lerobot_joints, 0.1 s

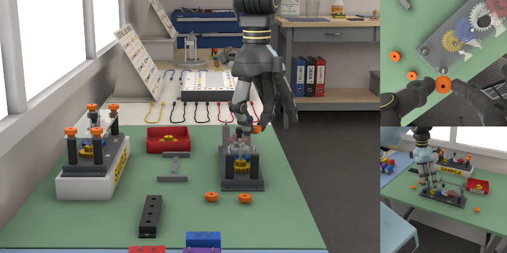R joints 30 48 64 131 -66 46 -160, 497 181 148, -1 1 -100, -47 -88 0, 21, tips 0 -24 175, 30 95 176, 0 21 178, -30 100 174. Torso joints 566. Base. Camera 284 1317 462, 29 -92 -27, -95 -30 -1
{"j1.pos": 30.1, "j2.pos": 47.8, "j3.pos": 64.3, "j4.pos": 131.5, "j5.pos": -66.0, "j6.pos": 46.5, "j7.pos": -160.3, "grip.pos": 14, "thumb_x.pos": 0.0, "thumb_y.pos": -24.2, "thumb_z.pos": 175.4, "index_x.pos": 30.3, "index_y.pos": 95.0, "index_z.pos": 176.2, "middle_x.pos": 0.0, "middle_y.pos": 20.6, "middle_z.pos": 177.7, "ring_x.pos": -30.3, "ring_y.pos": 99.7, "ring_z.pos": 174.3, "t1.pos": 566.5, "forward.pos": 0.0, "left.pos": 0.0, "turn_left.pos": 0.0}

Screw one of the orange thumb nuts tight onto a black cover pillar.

{"j1.pos": 30.0, "j2.pos": 47.7, "j3.pos": 64.3, "j4.pos": 131.5, "j5.pos": -66.0, "j6.pos": 46.6, "j7.pos": -160.0, "grip.pos": 4, "thumb_x.pos": 0.0, "thumb_y.pos": -13.7, "thumb_z.pos": 171.8, "index_x.pos": 30.3, "index_y.pos": 94.8, "index_z.pos": 176.4, "middle_x.pos": 0.0, "middle_y.pos": 3.8, "middle_z.pos": 171.3, "ring_x.pos": -30.3, "ring_y.pos": 96.6, "ring_z.pos": 175.5, "t1.pos": 566.5, "forward.pos": 0.1, "left.pos": 0.0, "turn_left.pos": 0.0}
